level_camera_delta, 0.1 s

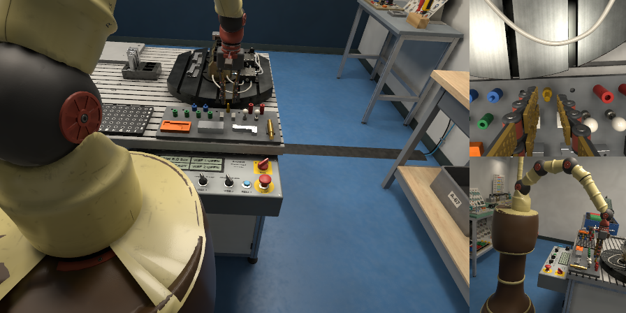R 1 524 907, -1 100 0, 100 1 -2, 26. Base. Camera 1505, 3 67 74, 100 -4 0

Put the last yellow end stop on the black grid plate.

R500505500500500499500 B500500500
